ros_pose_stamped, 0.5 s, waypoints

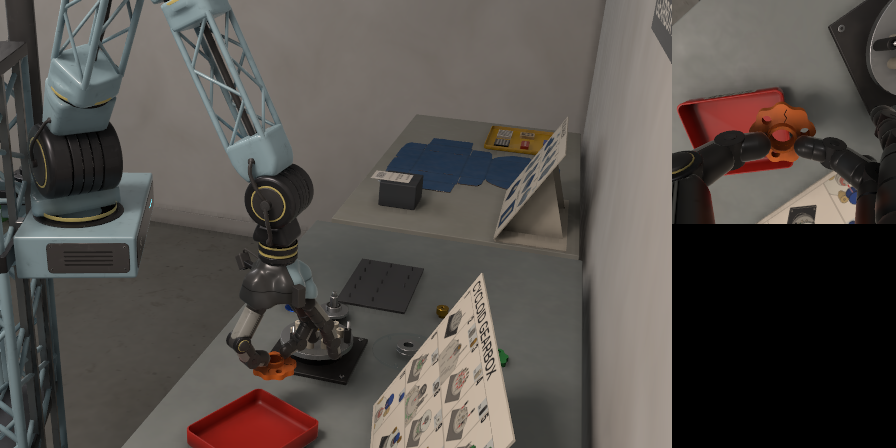R 408 -324 104, 0 1 -100, 86 52 0, 22, tips 0 -25 159, 30 97 175, 0 20 160, -30 97 176. Camera 333 -1448 792, 13 92 -37, 99 -12 5
pose: {position: {x: 0.4083, y: -0.3240, z: 0.1038}, orientation: {x: -0.492, y: -0.871, z: -0.002, w: 0.002}}
gripper: {position: 0.0219}
thumb: {thumb_x: 0.0000, thumb_y: -0.0252, thumb_z: 0.1590}
index: {index_x: 0.0303, index_y: 0.0975, index_z: 0.1755}
middle: {middle_x: 0.0000, middle_y: 0.0200, middle_z: 0.1603}
ring: {ring_x: -0.0303, ring_y: 0.0966, ring_z: 0.1755}

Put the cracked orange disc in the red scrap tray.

pose: {position: {x: 0.3705, y: -0.3982, z: 0.0797}, orientation: {x: -0.422, y: -0.907, z: 0.002, w: 0.002}}
gripper: {position: 0.0073}
thumb: {thumb_x: 0.0000, thumb_y: -0.0102, thumb_z: 0.1508}
index: {index_x: 0.0303, index_y: 0.0953, index_z: 0.1756}
middle: {middle_x: 0.0000, middle_y: -0.0029, middle_z: 0.1464}
ring: {ring_x: -0.0303, ring_y: 0.0956, ring_z: 0.1762}
